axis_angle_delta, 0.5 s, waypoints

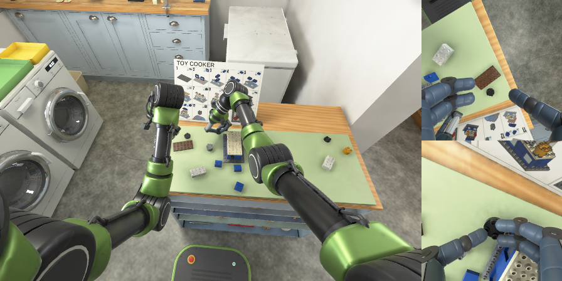R 664 23 50, 0 0 -100, 49 -87 0, 11, tips 0 -14 129, 12 14 131, -12 14 130. L 543 227 185, 0 -1 -100, 49 87 -1, 44, tips 0 31 129, 12 -30 130, -12 -30 131. Base. Camera 107 7 793, 56 5 -83, 9 -100 0

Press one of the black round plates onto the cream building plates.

right position: -0.7 -1.5 4.4; rotation: 0.05 -0.03 -1.00 18.8; gripper: 0.0; thumb: 0.0 0.3 -0.2; index: 0.0 -0.3 -0.1; middle: 0.0 -0.2 -0.1
left position: 0.0 0.0 0.0; gripper: 4.4; thumb: 0.0 0.0 0.0; index: 0.0 0.0 0.0; middle: 0.0 0.0 0.0
base: 0.0 0.0 0.0
